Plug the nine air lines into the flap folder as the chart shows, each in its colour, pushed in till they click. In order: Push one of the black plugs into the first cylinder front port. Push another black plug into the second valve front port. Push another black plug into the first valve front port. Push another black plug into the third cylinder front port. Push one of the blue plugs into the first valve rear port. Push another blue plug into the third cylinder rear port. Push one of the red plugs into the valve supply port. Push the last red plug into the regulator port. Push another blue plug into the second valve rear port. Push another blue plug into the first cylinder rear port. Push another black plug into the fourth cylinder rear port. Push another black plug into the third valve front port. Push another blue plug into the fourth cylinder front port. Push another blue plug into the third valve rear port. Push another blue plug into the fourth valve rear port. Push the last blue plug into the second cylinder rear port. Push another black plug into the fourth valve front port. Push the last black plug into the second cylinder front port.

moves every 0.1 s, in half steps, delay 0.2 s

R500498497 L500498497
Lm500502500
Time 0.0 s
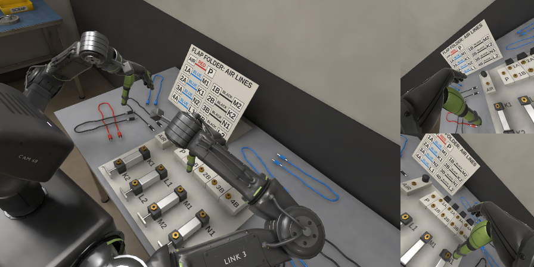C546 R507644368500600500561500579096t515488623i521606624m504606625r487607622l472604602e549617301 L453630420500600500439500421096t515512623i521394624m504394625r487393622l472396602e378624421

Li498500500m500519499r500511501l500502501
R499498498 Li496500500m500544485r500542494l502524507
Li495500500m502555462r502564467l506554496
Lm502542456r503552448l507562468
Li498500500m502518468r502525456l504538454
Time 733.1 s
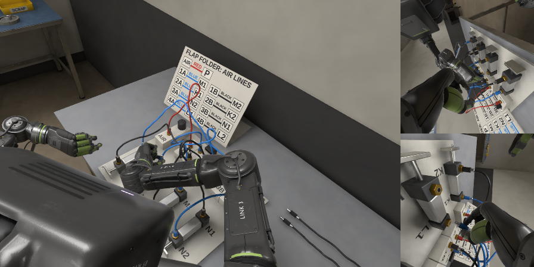C546 R471681394560559554433500575002t516535624i517558625m506545562r490544556l478542551e528622337 L418662394572534560436500577011t515472624i515434625m506457574r490460566l479461560e351640313

hold
hold
hold
hold
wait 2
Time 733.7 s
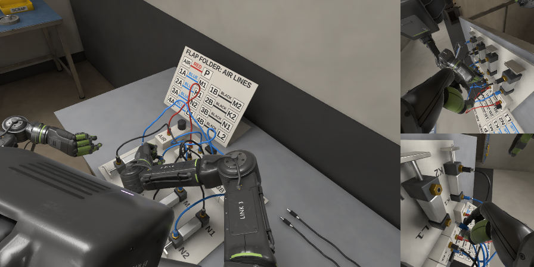C546 R471681394560559554433500575002t516535624i517558625m506545562r490544556l478542551e528622337 L418662394572534560436500577011t515472624i515434625m506457574r490460566l479461560e351640313

hold
hold
hold
hold
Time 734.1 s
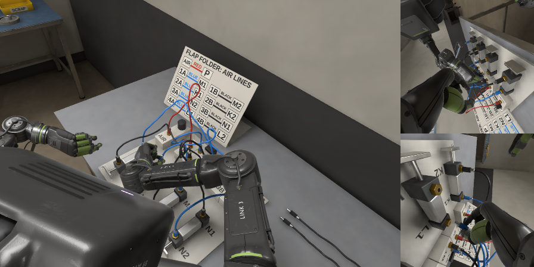C546 R471681394560559554433500575002t516535624i517558625m506545562r490544556l478542551e528622337 L418662394572534560436500577011t515472624i515434625m506457574r490460566l479461560e351640313

hold
hold
hold
hold
hold
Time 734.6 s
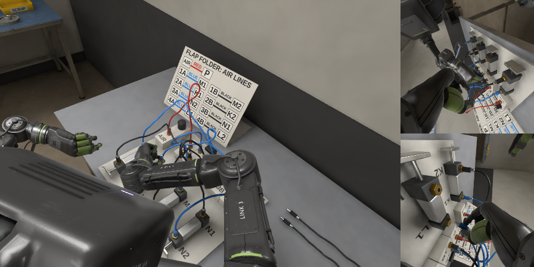C546 R471681394560559554433500575002t516535624i517558625m506545562r490544556l478542551e528622337 L418662394572534560436500577011t515472624i515434625m506457574r490460566l479461560e351640313

hold
hold
hold
hold
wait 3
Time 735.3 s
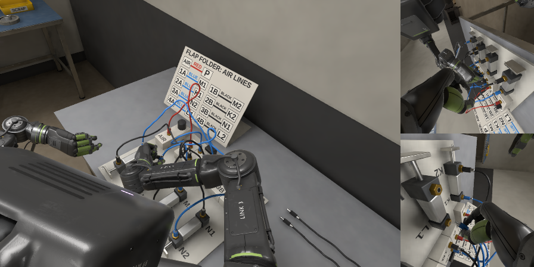C546 R471681394560559554433500575002t516535624i517558625m506545562r490544556l478542551e528622337 L418662394572534560436500577011t515472624i515434625m506457574r490460566l479461560e351640313

hold
R504502499503500497500e497512499
R506506500506500493500
R506508500507500491500t500516494e494524496
R506506500507500491500
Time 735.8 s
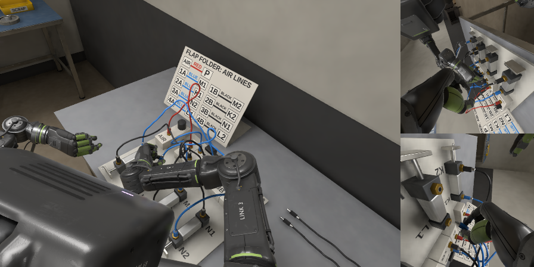C546 R472682394561557555434500575002t516535624i517558625m506545562r490544556l478542551e528622337 L418662394572534560436500577011t515472624i515434625m506457574r490460566l479461560e351640313

R506508500508500493500e495526493
R506508498508500493500
R506506498
hold
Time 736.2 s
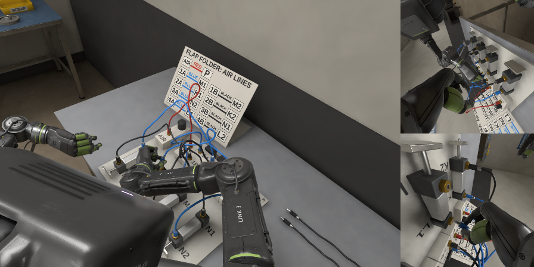C546 R473683394565550557434500575002t516535624i517558625m506545562r490544556l478542551e528627336 L418662394572534560436500577011t515472624i515434625m506457574r490460566l479461560e351640313

hold
hold
hold
hold
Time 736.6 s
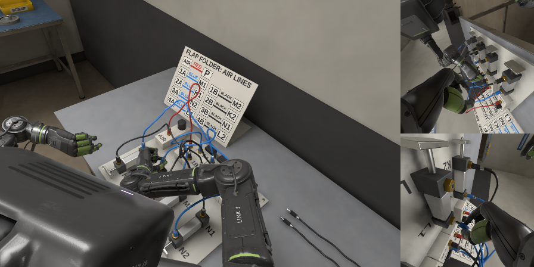C546 R473684394565548558434500575001t515535624i517559625m506545562r490544556l478542551e527629336 L418662394572534560436500577011t515472624i515434625m506457574r490460566l479461560e351640313

hold
hold
hold
hold
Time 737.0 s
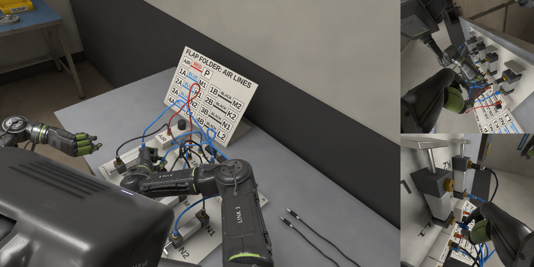C546 R473684394565549558434500575001t515536624i517559625m506545562r490544556l478542551e527628336 L418662394572534560436500577011t515472624i515434625m506457574r490460566l479461560e351640313

hold
hold
Rt501514495i501485494
hold
